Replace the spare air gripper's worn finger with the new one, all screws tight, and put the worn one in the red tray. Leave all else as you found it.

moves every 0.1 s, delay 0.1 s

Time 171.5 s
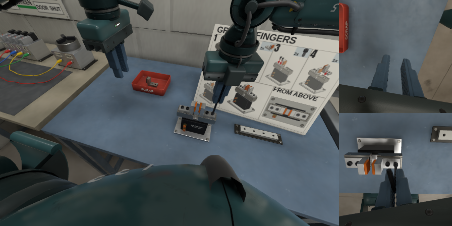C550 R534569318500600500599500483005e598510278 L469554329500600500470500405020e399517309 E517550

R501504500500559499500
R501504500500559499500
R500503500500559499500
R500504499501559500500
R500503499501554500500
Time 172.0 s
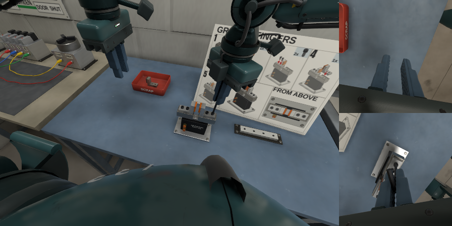C550 R535569317501600499528499404005e596503276 L469554329500600500470500405020e399517309 E517550

R501501500500531500500
R501498500500507500500
R501496501500497500500
R500494501500493500500
R500496501500478500500
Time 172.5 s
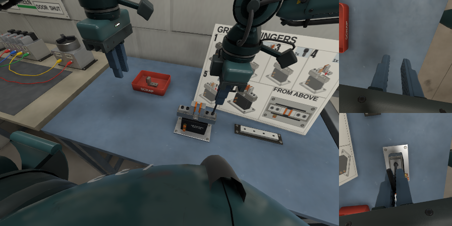C550 R535569317500600499483499402005e595500274 L469554329500600500470500405020e399517309 E517550

R499499500500461500500
R499500501500449500500e503509504
R499500501500444500500
R499500501501442500500
R499501501501442500500
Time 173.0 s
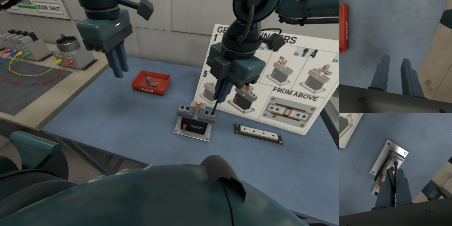C550 R535568317500600499554499416005e597504276 L469554329500600500470500405020e399517309 E517550

R498501500500442500500
R499500500500442500500
R499500501500441500500
R499500500500442500500e501509503
R499500499500442500500
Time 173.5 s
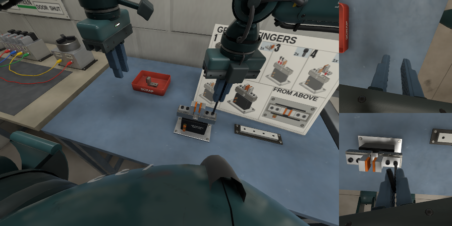C550 R534568318500600501599500511005e599512278 L469554329500600500470500405020e399517309 E517550

R498500499500441500500
R499501499500441500500
R499500499500442500500
R499500498500442500500e501507502
R499500498500441500500
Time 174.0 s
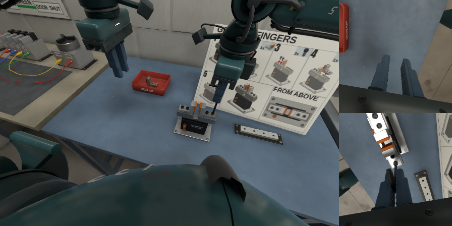C550 R533568317500600500534500594005e599517280 L469554329500600500470500405020e399517309 E517550

R500500498500442500500
R501500499500442500500
R501500500500441500500
R501500499500441500500
R502501499500441500500e501507501
